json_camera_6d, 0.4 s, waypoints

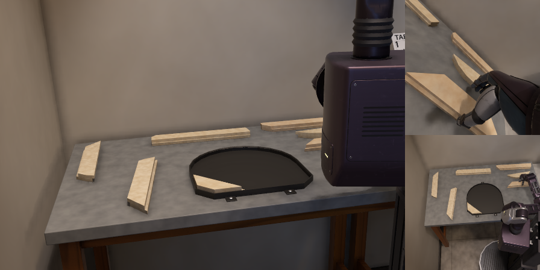R 456 -16 1468, 5 95 32, -16 -31 94, 62, tips 13 2 105, 17 77 106, 3 76 105, -11 77 102, -23 79 90. Base. Camera 527, -5 -95 -32
{"arm": {"position": [0.456, -0.016, 1.468], "rotation": [-0.987, 0.093, -0.133, -0.156, -0.312, 0.937], "gripper": 0.062, "thumb": [0.013, 0.002, 0.105], "index": [0.017, 0.077, 0.106], "middle": [0.003, 0.076, 0.105], "ring": [-0.011, 0.077, 0.102], "little": [-0.023, 0.079, 0.090]}, "base": [0.000, 0.000, 0.000]}

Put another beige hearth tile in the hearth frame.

{"arm": {"position": [0.456, 0.010, 1.479], "rotation": [-0.986, 0.098, -0.132, -0.156, -0.301, 0.941], "gripper": 0.062, "thumb": [0.013, 0.002, 0.105], "index": [0.017, 0.077, 0.106], "middle": [0.003, 0.076, 0.105], "ring": [-0.011, 0.078, 0.102], "little": [-0.023, 0.079, 0.090]}, "base": [0.000, 0.000, 0.000]}
